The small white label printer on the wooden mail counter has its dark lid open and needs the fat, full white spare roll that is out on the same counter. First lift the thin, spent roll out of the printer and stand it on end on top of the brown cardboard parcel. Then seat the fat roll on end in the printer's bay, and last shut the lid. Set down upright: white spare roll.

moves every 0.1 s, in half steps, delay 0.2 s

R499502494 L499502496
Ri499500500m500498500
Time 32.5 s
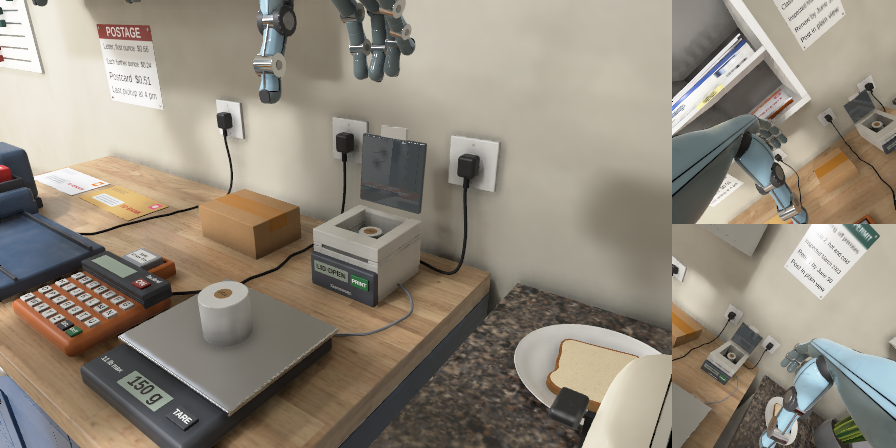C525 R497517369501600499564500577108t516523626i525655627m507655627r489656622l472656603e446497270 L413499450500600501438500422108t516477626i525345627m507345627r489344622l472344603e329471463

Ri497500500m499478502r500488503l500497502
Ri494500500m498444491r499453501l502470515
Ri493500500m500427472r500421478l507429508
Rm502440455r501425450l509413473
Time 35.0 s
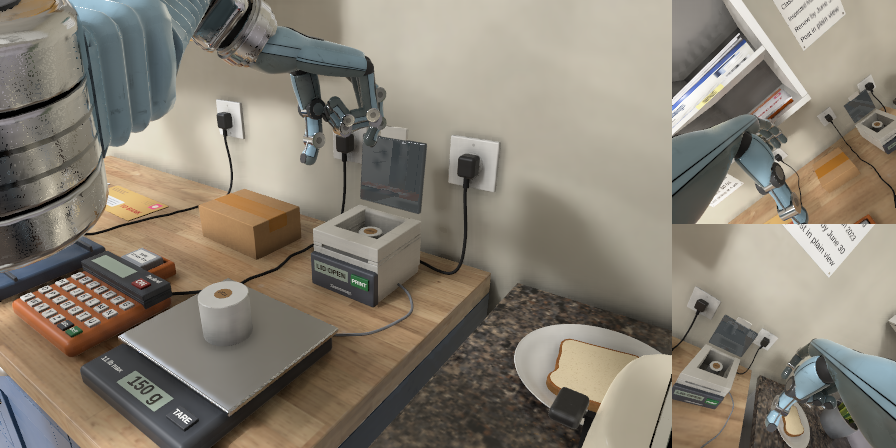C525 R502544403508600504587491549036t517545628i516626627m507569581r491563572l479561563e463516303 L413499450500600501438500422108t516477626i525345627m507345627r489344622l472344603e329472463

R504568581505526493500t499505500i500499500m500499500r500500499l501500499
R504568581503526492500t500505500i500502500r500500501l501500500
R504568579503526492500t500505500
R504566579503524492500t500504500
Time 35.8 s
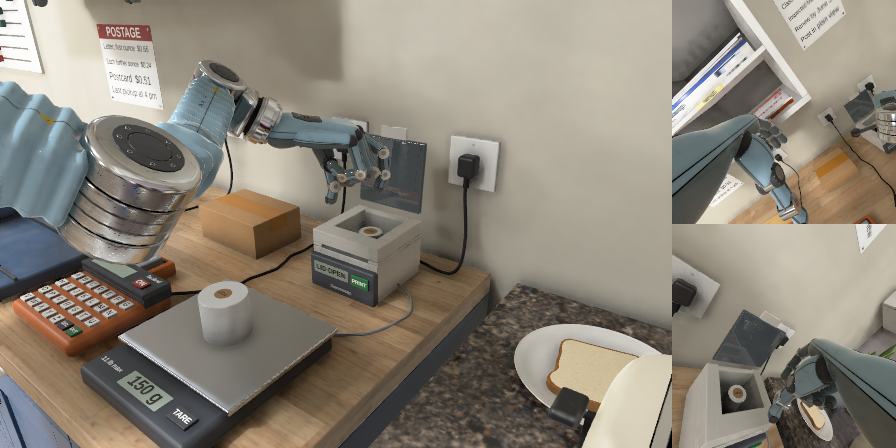C525 R506571438519598503597481514028t517552628i516625627m507569582r491563572l479561563e452537352 L413499450500600501438500422108t516477626i525345627m507345627r489344622l472344603e329472463

R500508502500502498500
hold
R499500496
hold
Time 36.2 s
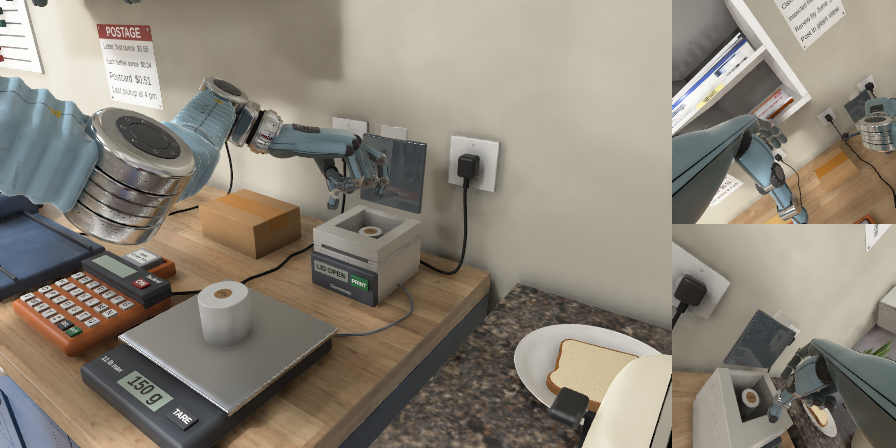C525 R506574441520598502597480510028t517553628i516625627m507569582r491563572l479561563e451537356 L413499450500600500438500422108t516477626i525345627m507345627r489344622l472344603e329472463

R499500496
R499500494
R499500492
hold
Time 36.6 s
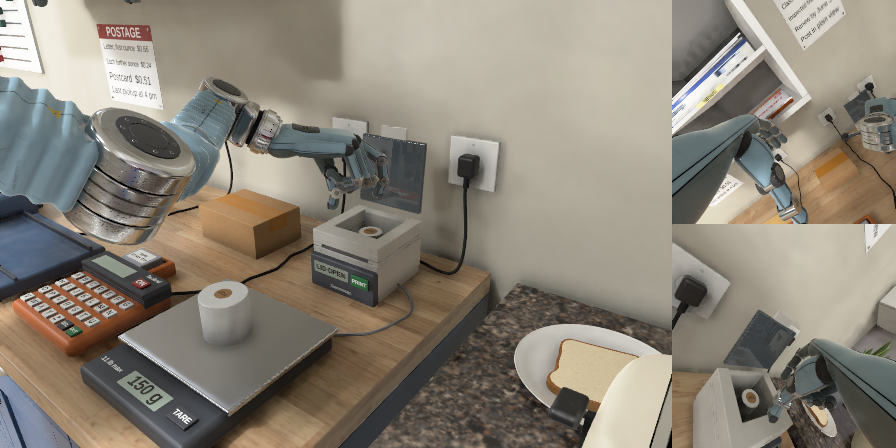C525 R506574441520598502597479511028t517553628i516625627m507569582r491563572l479561563e451537356 L413499450500600500438500422108t516477626i525345627m507345627r489344622l472344603e329472463

hold
R513514508
R525528521
R525544523
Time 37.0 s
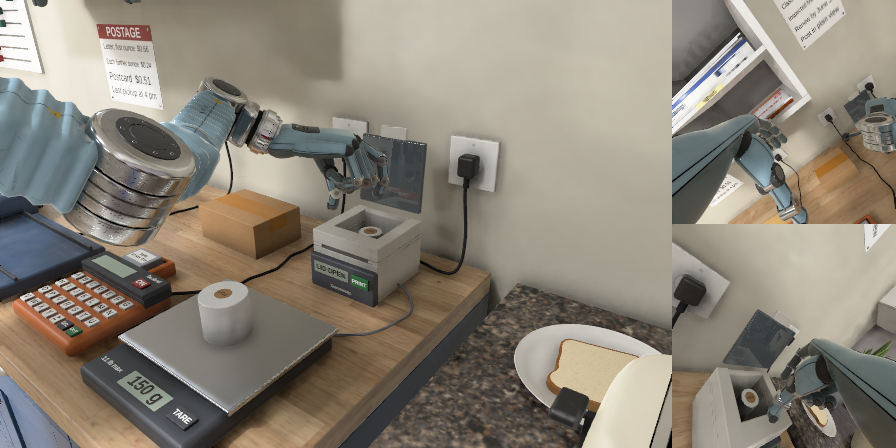C525 R507575442520598502597480511028t517553628i516625627m507569582r491563572l479561563e450536357 L413499450500600500438500422108t516477626i525345627m507345627r489344622l472344603e329472463

R518556516
R507560505502500498500
R499556496
R497546494
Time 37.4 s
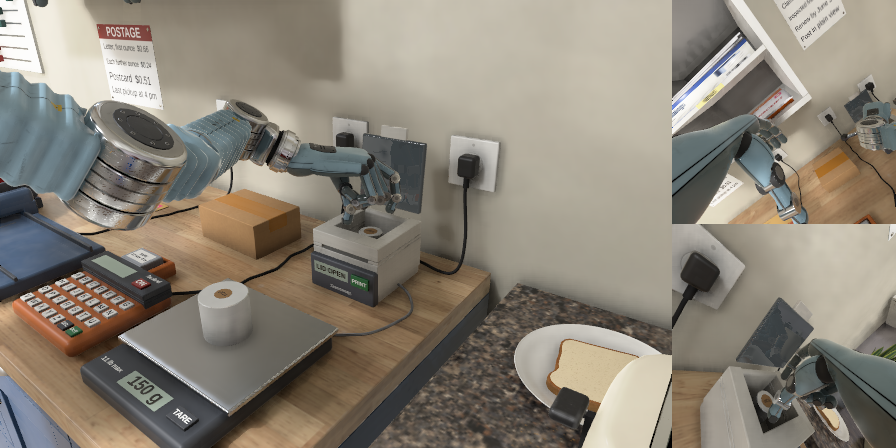C525 R512586447520598502597480510028t517553628i516625627m507569582r491563572l479561563e445537365 L413499450500600500438500422108t516477626i525345627m507345627r489344622l472344603e329472463

R497534492
R495518493
R497504492
hold
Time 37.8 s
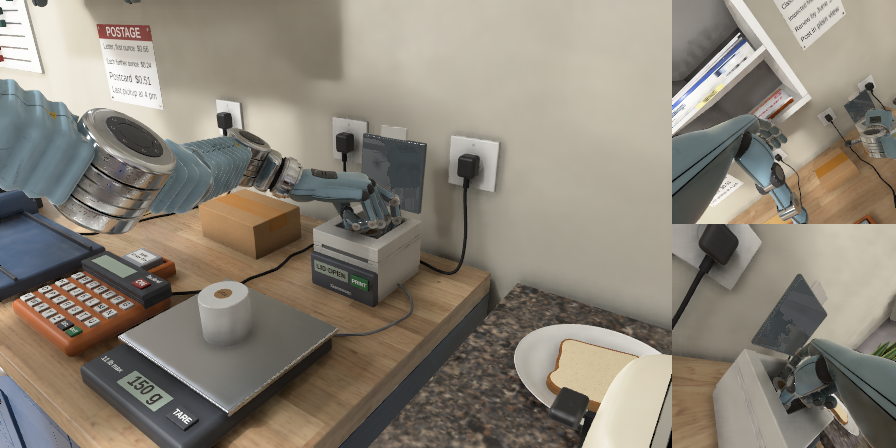C525 R512594447521598502597479510028t517553628i516625627m507569582r491563572l479561563e442539367 L413499450500600500438500422108t516477626i525345627m507345627r489344622l472344603e329472463

Rt499505500i500495500
hold
Ri500495500
Rt500504499i500495500
Ri500495500
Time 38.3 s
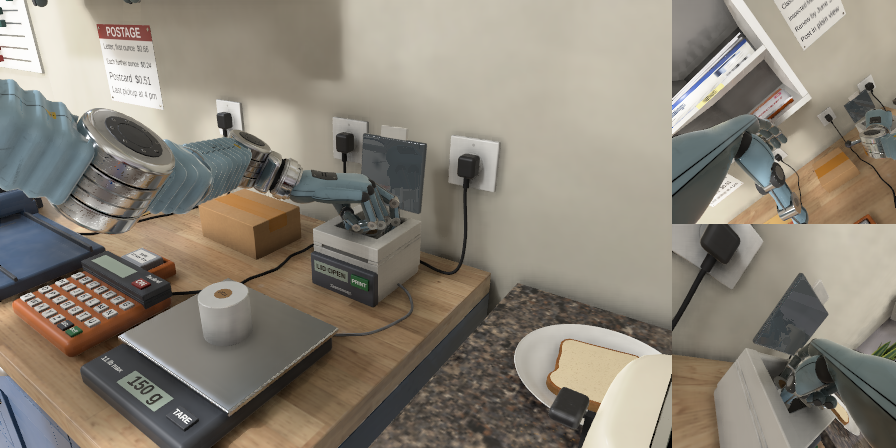C525 R512594447521598502597479510022t517556628i516620627m507569582r491563572l479561563e442539367 L413499450500600500438500422108t516477626i525345627m507345627r489344622l472344603e329472463

Rt500504499i500495500
Rt499501500i500498500
Rt499505500i501492499m500499497r500500497l501500498
Rt500510499i502486498m500499496r500500496l501500496
Rt500512499i502484498
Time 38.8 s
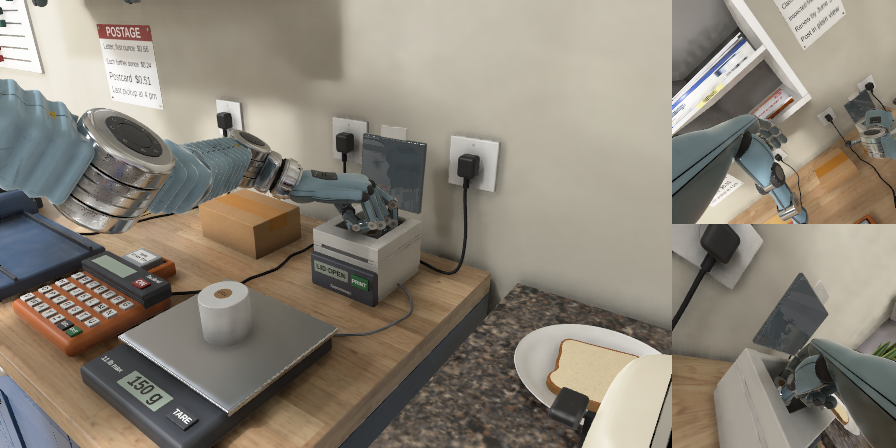C525 R512594447521598502597479510018t517559627i516617627m507569582r491563572l479561563e442539367 L413499450500600500438500422108t516477626i525345627m507345627r489344622l472344603e329472463

Rt500513499i502484498m501499496r499500496l501500496
Ri502483497m501499496r499500496l501500497
Rl501500497
Rt499510498i502482497r500500496l500500497
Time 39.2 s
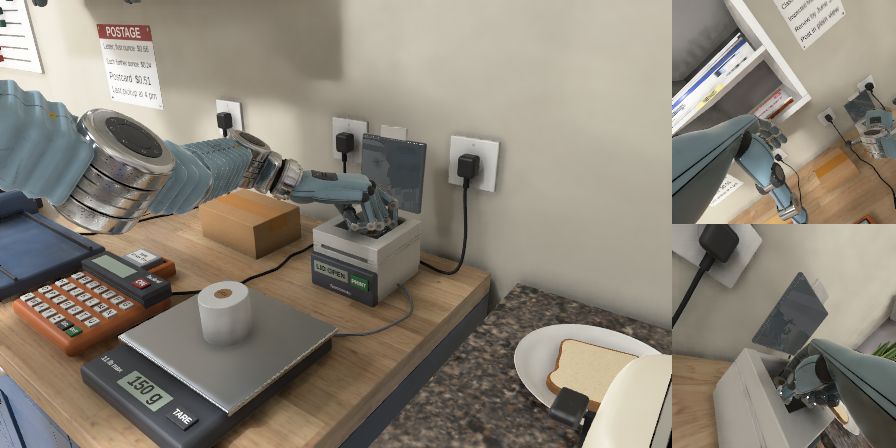C525 R512594447521598502597479510013t518563628i516615627m507569580r491563567l480561558e442539367 L413499450500600500437500422108t516477626i525345627m507345627r489344622l472344603e329472463

Rt498506499i501487498r500500496l500500497
R497496492t499503499i501491499l500500497
R497476492t498504499i501490499r499500497l500501497
R497450494t498504499i501491499r499501497l500501497
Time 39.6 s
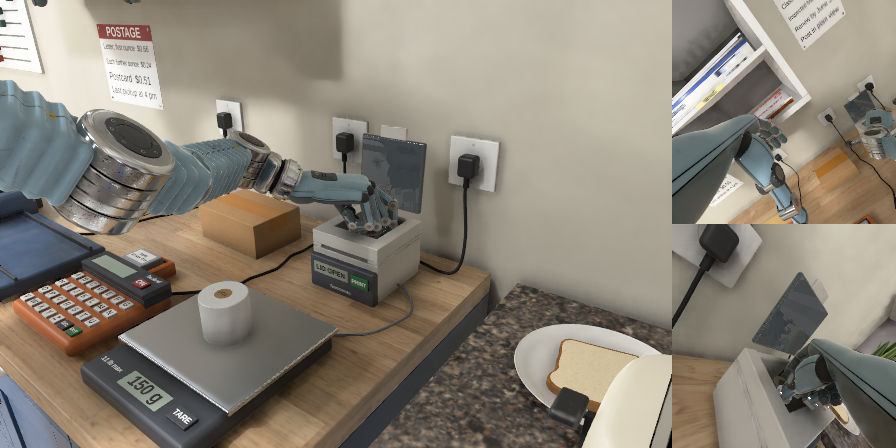C525 R512594447521598502597479510013t518563628i516615627m507569580r491562562l479561554e443539366 L413499450500600500438500422108t516477626i525345627m507345627r489344622l472344603e329472463

R495422493
R490406497t499507500i502489499r500502498e519462510
R470408510500496500500t499508499i502487498m501499496e513460522
R448424526500494500500t499509499i502486498r500502499
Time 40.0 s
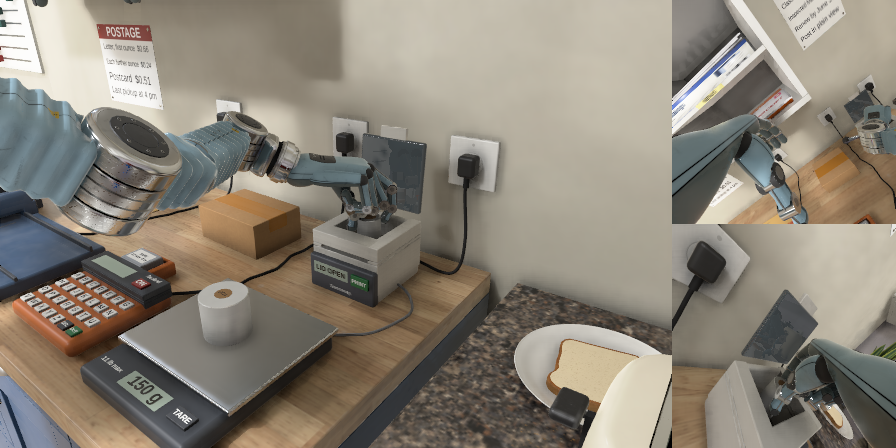C525 R511581446521598503597479510015t518561627i516615627m507569580r490563559l478562551e448536363 L413499450500600500438500422108t516477626i525345627m507345627r489344622l472344603e329472463

R426454541500492500500t499510499i502484497
R413482551500490500500t499511499i502482497
R408498555498488500500
R410504555498488500500t498509499i501484497
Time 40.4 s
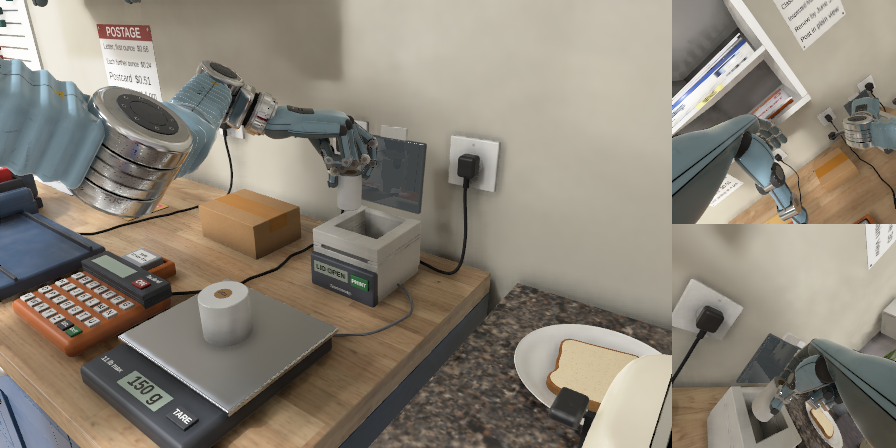C525 R499568454521598504597479515013t518563628i517615628m507569580r490564558l478562551e446534367 L413499450500600500438500422108t516477626i525345627m507345627r489344622l472344603e329472463

R412510555500488500500t498508499i501486498e449488564
R414514556502488502500t499509498i502484497e447484564
R416516558500488500500t498511499i502483497
R416518558500488500500
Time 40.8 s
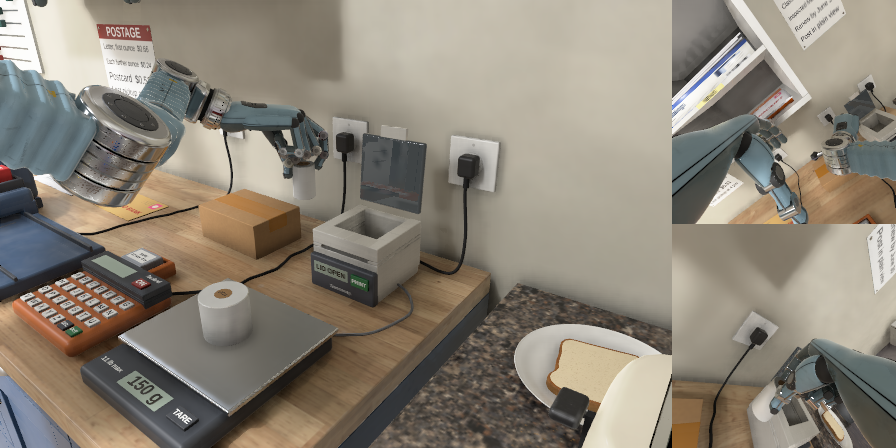C525 R479569467521598505595479524013t518563628i516615628m507569580r490565558l478562551e437534377 L413499450500600500438500422108t516477626i525345627m507345627r489344622l472344603e329472463

R416518556502488500500t498511499
R421518552502490500500m501499496
R437516538500492500500
R457508525500494500500e446464544
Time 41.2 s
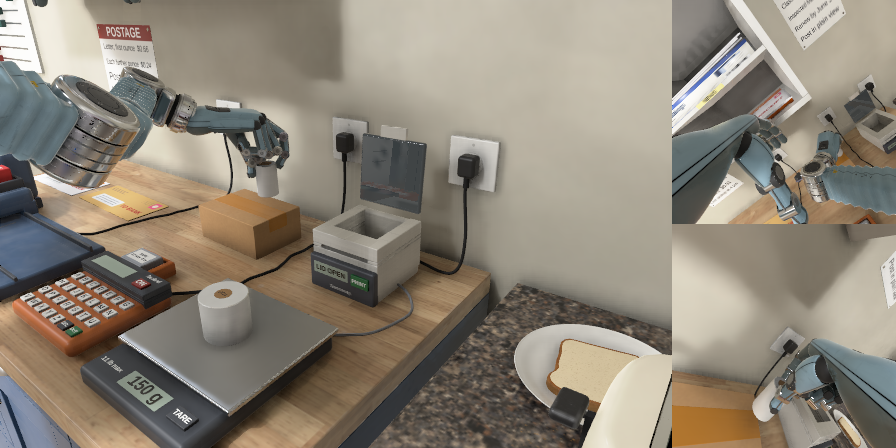C525 R461574482520598507592479532012t518563628i516615627m507568580r490565558l478562551e423532388 L413499450500600500438500422108t516477626i525345627m507345627r489344622l472344603e329472463

R479504507e468468530
hold
hold
Rt498506499i503487498
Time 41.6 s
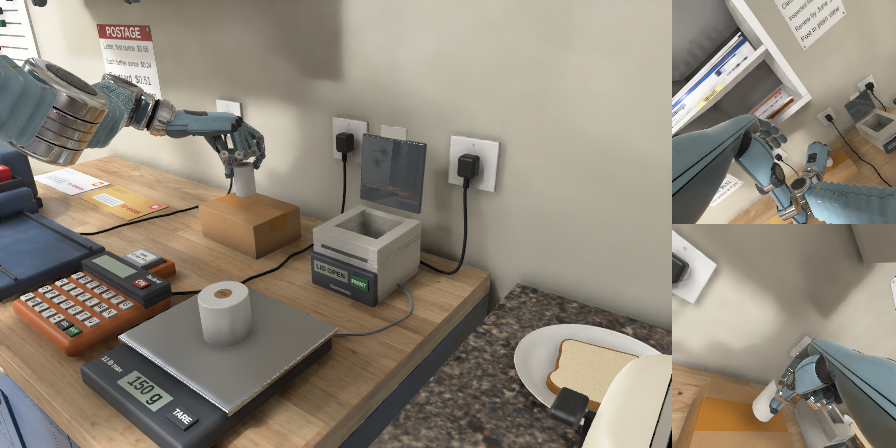C525 R453576488520598507591479535012t518563628i515615627m507568580r490565558l478562551e418529393 L413499450500600500438500422108t516477626i525345627m507345627r489344622l472344603e329472463

R499500492500498500500t498503499i502492499r499501499l501500499
R499510492t497503499
R501520492e475478519
R501524490e473478519
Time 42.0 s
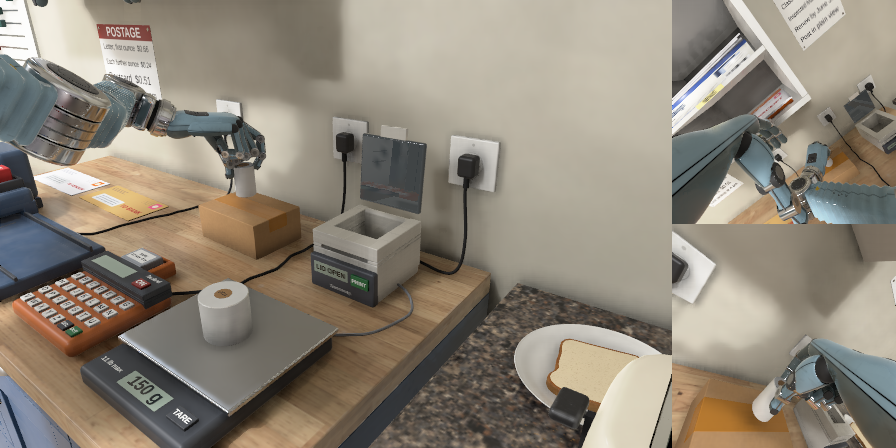C525 R453576488520598507591479535013t518562628i517615628m507568580r490565557l478562551e418529392 L413499450500600500438500422108t516477626i525345627m507345627r489344622l472344603e329472463

R502518488t498506499i501491498r500500501e473484519
R498514488t498505500i501492499e472484517
R499506490t498504499i500494499m500499497e472482517
R498502488t499501500i500498500m500500499r500500499e476484517
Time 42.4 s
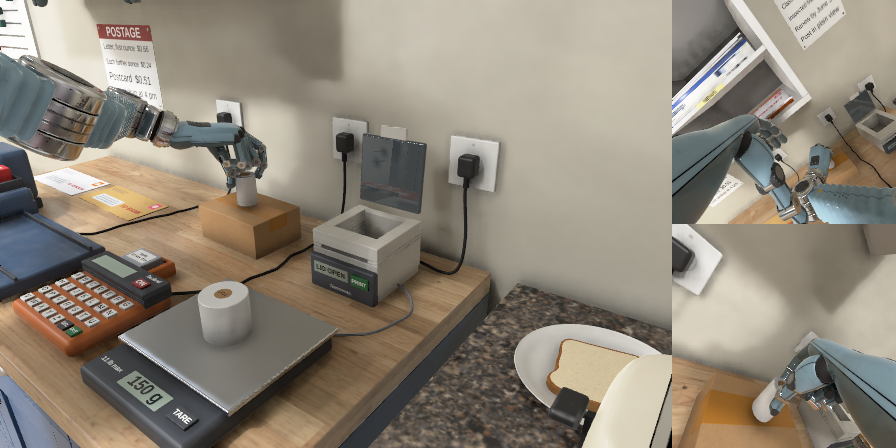C525 R454582488520598507591479535014t517561627i517615628m507568579r490565557l478562550e416528394 L413499450500600500438500422108t516477626i525345627m507345627r489344622l472344603e329472463

R498504488500500502500t500498500i500501500m501500500l499500500e474484515
Rt501496500i501503500m501500500l499500500
Rt500494501i500504500l501500500
Rt498492500i500508500m500501501r500499502l501501503
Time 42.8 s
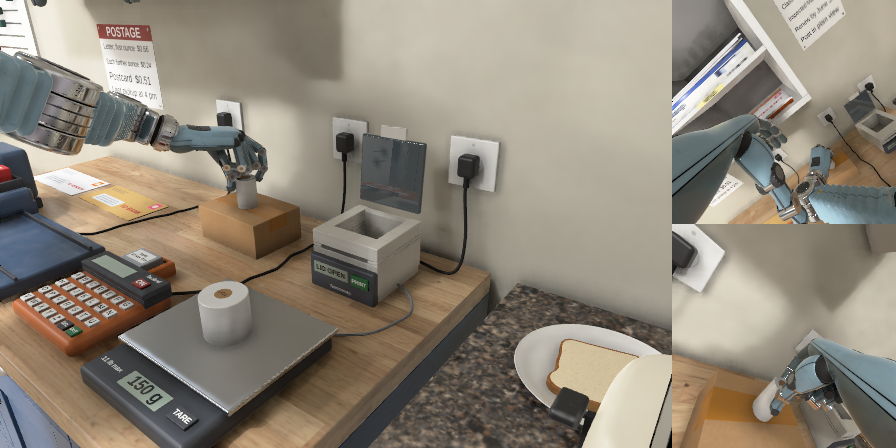C525 R454583488519598508591479535015t518561628i516617628m507568580r490565557l478562550e416527394 L413499450500600500438500422108t516477626i525345627m507345627r489344622l472344603e329472463

Ri500507500r500499508l502499507
Rt498497500i500504500r500499506l502497507
R500492486t499494500i500506500r500499509l501499505
R500472488t499485500i500514500m500501500r500500506
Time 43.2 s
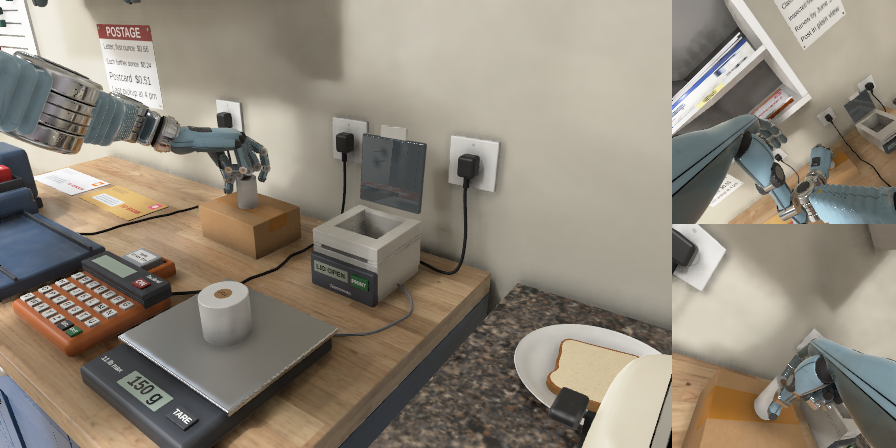C525 R454583488519598507591479535026t517554628i517625628m507568581r491563562l478562555e416527394 L413499450500600500438500422108t516477626i525345627m507345627r489344622l472344603e329472463

R500450486t499486499r500500506l501500502e515470508
R502434472l501500502e543468497
R504430450500502500500r500500503l501500502
R506458422500506502500l501500502
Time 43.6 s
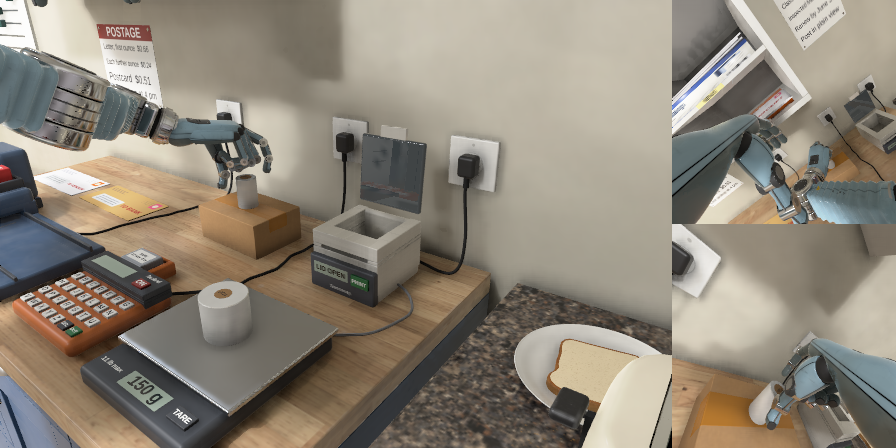C525 R454576487520598508591479535046t516541628i517638628m507569581r491563569l479561559e424524392 L413499450500600500438500422108t516477626i525345627m507345627r489344622l472344603e329472463

R509490398500508502500l501500502
R510506390498510502500
R508510388498510502500e545520445
R508510388498510502500e542516443
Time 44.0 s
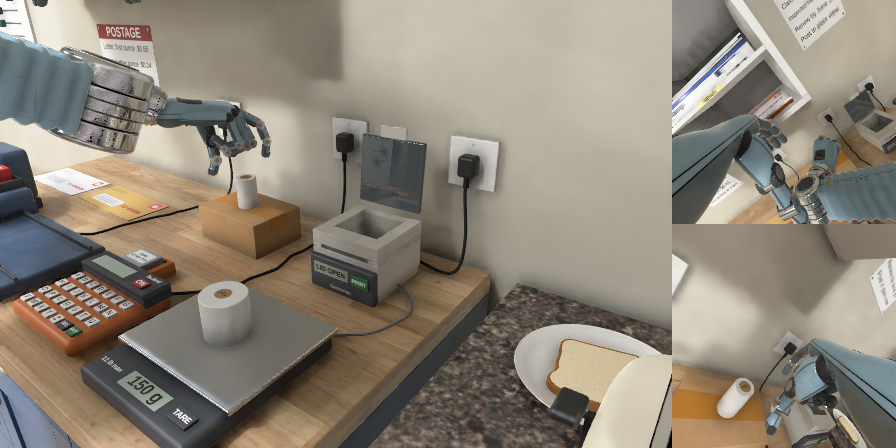C525 R455569470519598508593479532048t516540627i517639628m507569581r491563572l480561562e440528379 L413499450500600500437500422108t516477626i525345627m507345627r489344622l472344603e329472463

R508510388498510502500e536516442
R508510388498510502500e532516440
R508512390498510502500e530514439
R509510398498510502500
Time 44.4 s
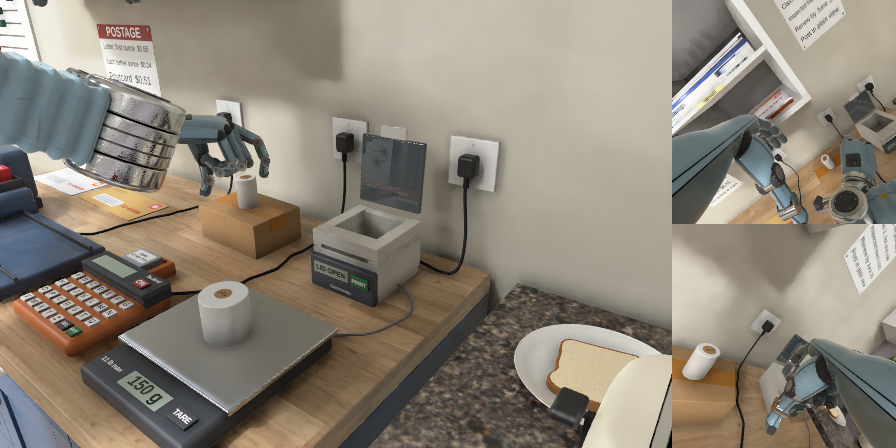C525 R457570447519598507595480525048t516540627i517639628m507569581r491563572l480561562e450532364 L413499450500600500437500422108t516477626i525345627m507345627r489344622l472344603e329472463

R505510410496508501500e531478464
R505510410498508502500e550414488
R509508400498510502500e553388495
R512508389496512501500e542400487
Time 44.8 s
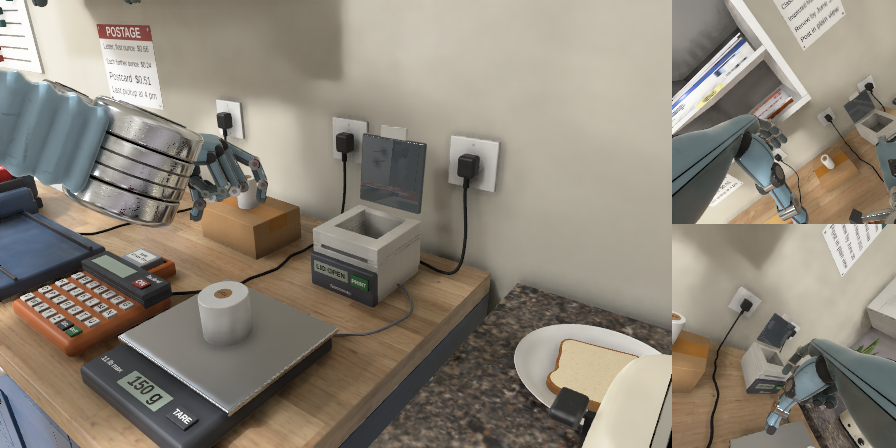C525 R458572426518598505596481520048t516540627i517639628m507569581r491563572l480561562e458525353 L413499450500600500437500422108t516477626i525345627m507345627r489344622l472344603e329472463

R510508386496510501500e529422479
R509508398498510502500e521444476
R506508422498508502500e512462483
R502506450496506501500e507474493
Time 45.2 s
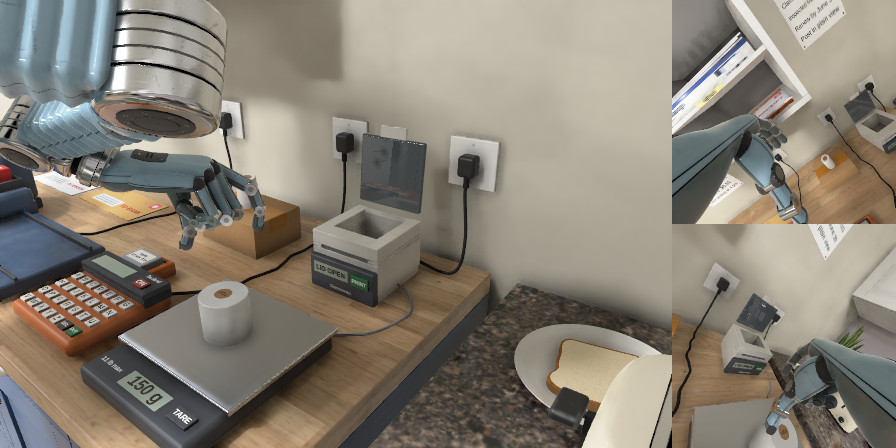C525 R460573403518598504597482514048t516540627i517639628m507569581r491563572l480561562e466509347 L413499450500600500438500422108t516477626i525345627m507345627r489344622l472344603e329472463

R501504478
hold
hold
hold
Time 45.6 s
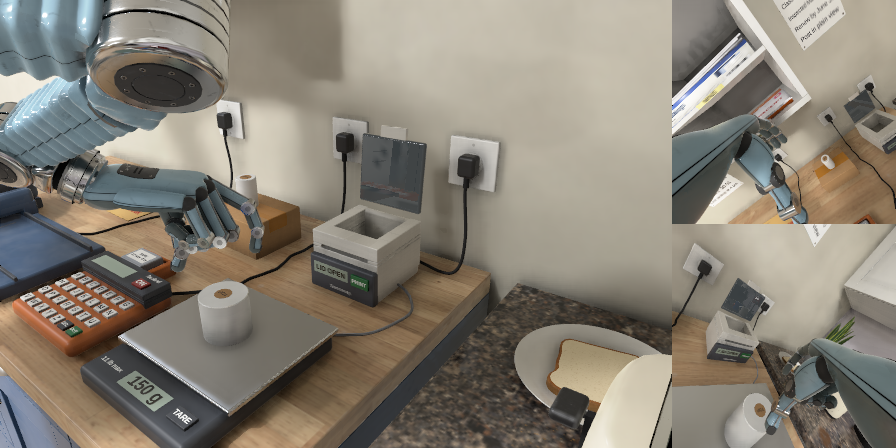C525 R460574395517598503598483511048t516540627i517639628m507569581r491563572l480561562e467506346 L413499450500600500438500422108t516477626i525345627m507345627r489344622l472344603e329472463

hold
hold
R499504494
hold
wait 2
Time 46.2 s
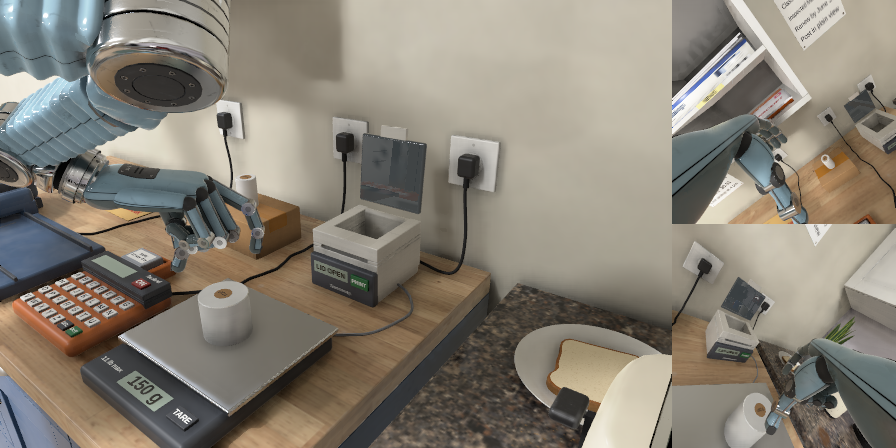C525 R460574395517599502598483511048t516540627i517639628m507569581r491563572l480561562e467506346 L413499450500600500438500422108t516477626i525345627m507345627r489344622l472344603e329472463

R499518496
R499536496
R496548498
R497554496
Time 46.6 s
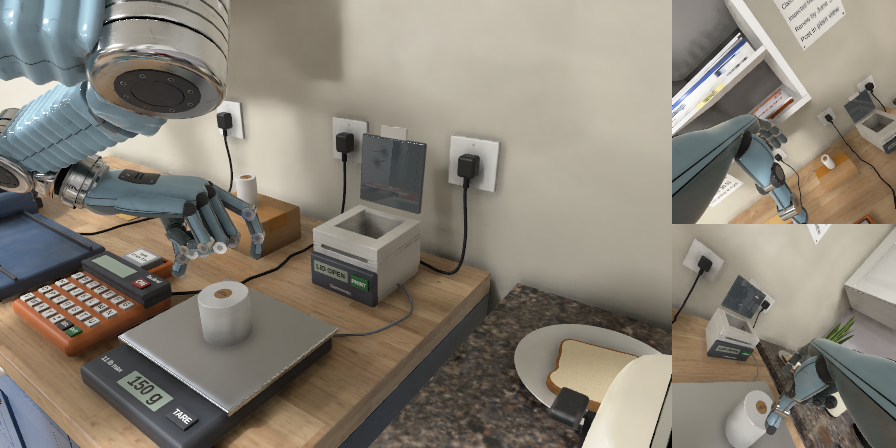C525 R460578395517598502598483511048t516540627i517639628m507569581r491563572l480561562e466509346 L413499450500600500438500422108t516477626i525345627m507345627r489344622l472344603e329472463

R499550496e490522515
R499542496500500500500
R498532498
R499526496
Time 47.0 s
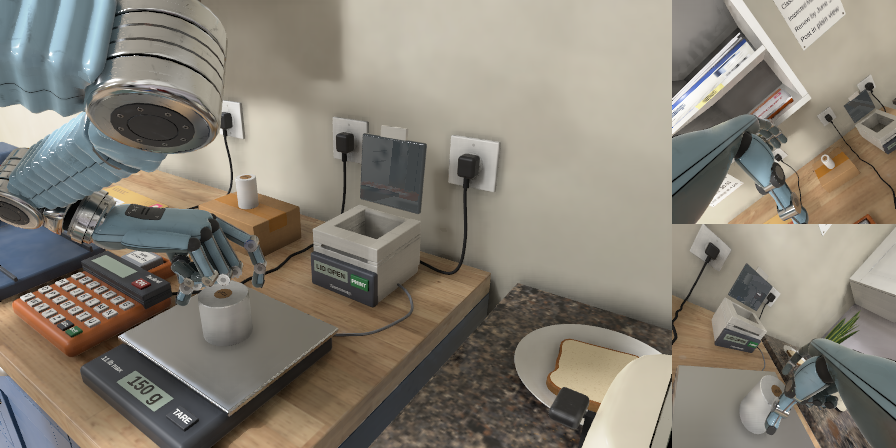C525 R460588395517598502598482511048t516540627i517639628m507569581r491563572l480561562e464515348 L413499450500600500438500422108t516477626i525345627m507345627r489344622l472344603e329472463

R499516496
hold
hold
Rt500505501i500496500
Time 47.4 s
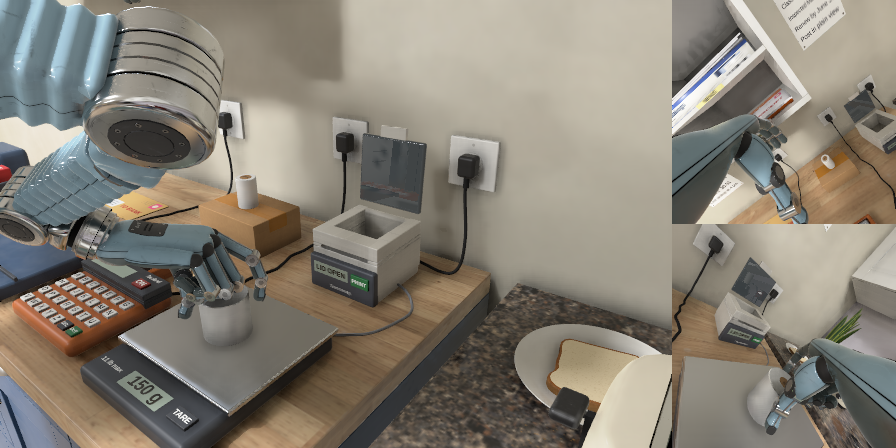C525 R460592395517598502598483511048t516540627i517639628m507569581r491563572l480561562e463517348 L413499450500600500438500422108t516477626i525345627m507345627r489344622l472344603e329472463

hold
Rt500505500i500495500
Rt500500499i500495500
Rt500498500i500495500
Rt500503500i500497500
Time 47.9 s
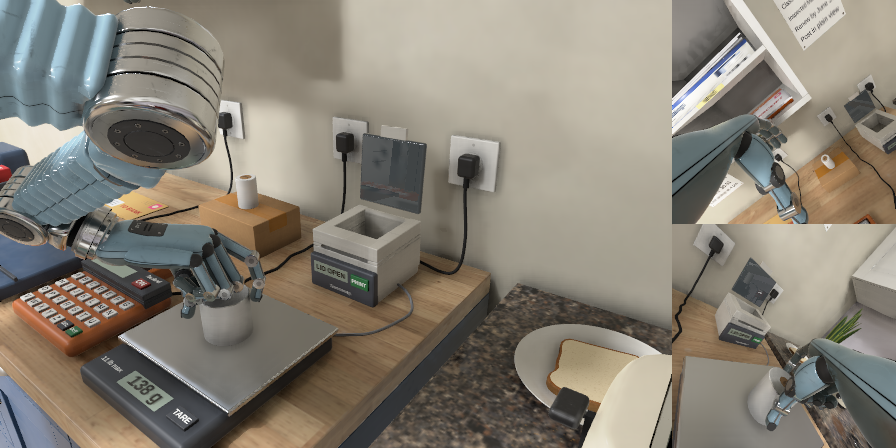C525 R460592395517598502598483511041t517544628i517634628m507569581r491563572l480561562e463517348 L413499450500600500438500422108t516477626i525345627m507345627r489344622l472344603e329472463

Rt500510501i501488501m501499497r500500497l501500498
Rt500518501i501480500m501499496r500499496l501500496
Rt500518501i501477500
Rt499518500i501475499m500499496r500500496l501500497
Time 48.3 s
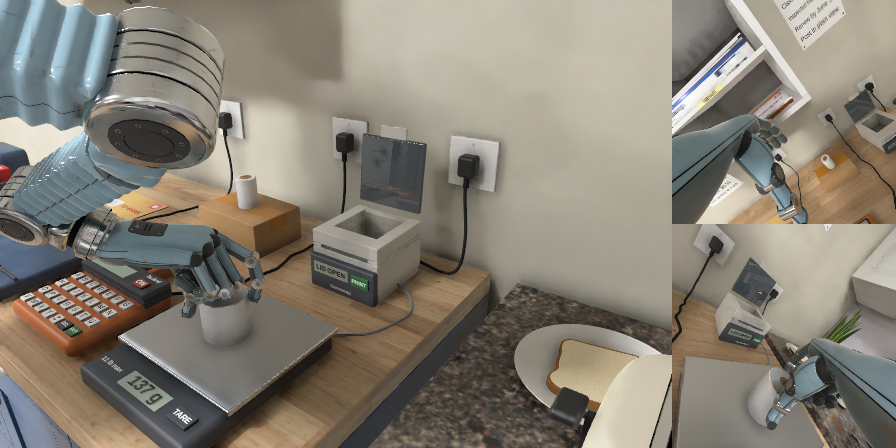C525 R460592395517598502598483511037t517547628i517632628m507569580r491563570l480561560e463517348 L413499450500600500438500422108t516477626i525345627m507345627r489344622l472344603e329472463

Ri502475499m500499496r500500496l501500497
Rt499514499m500499496l500500497
Rt500514499m500499496r499500496l500500497
R501498496r499500496l500500497
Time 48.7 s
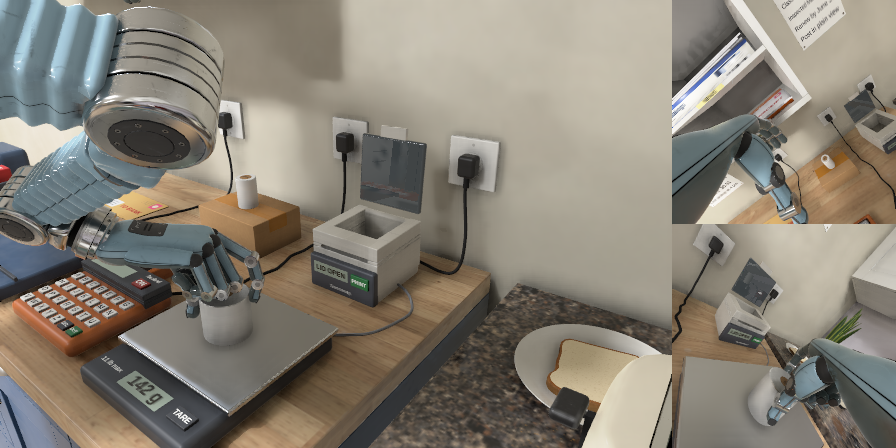C525 R460592395517598502598483511034t516550629i516632628m507569578r491562565l480561556e463517348 L413499450500600500438500422108t516477626i525345627m507345627r489344622l472344603e329472463

R504478501m501499496r499500496l500500497
R511456507
R524434521m501499496r500501497l500501498e513442506
R536424533e511434507
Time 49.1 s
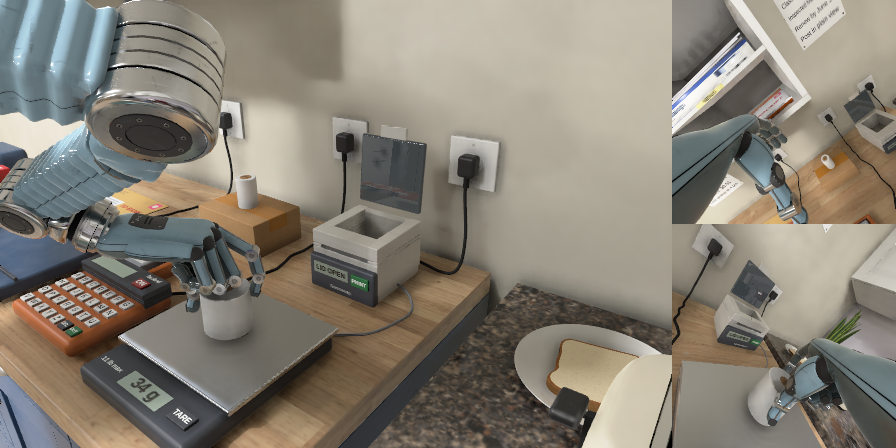C525 R461587396517598502598483511034t516550629i517632628m507569575r491561561l479561553e465514347 L413499450500600500438500422108t516477626i525345627m507345627r489344622l472344603e329472463

R552436549e509440505
R565458561m500499496r499502499l500501499e502454514
R572478568e497470524
R575490572e492488531
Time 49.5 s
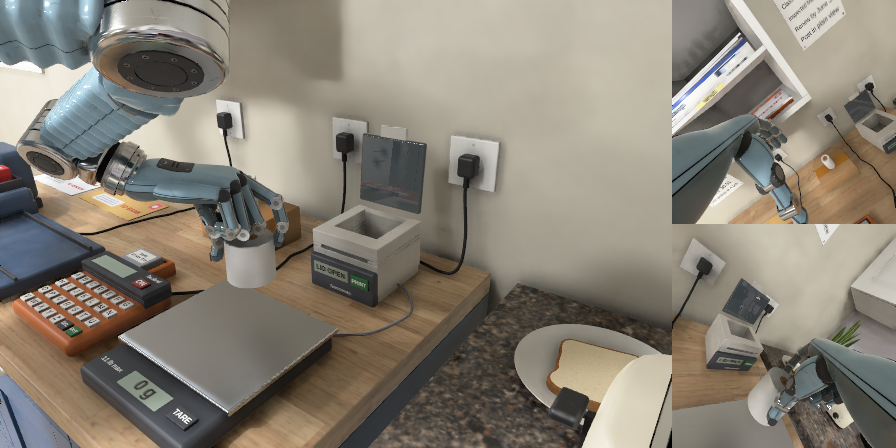C525 R472574407517599501598483511034t516550629i517632628m507569574r491562559l478562551e467501348 L413499450500600500438500422108t516477626i525345627m507345627r489344622l472344603e329472463

R575496572m500500496r500502499e489498535
R574496570e487502541
R573496572502500498500e482506548
R573496572m501500496e477514554
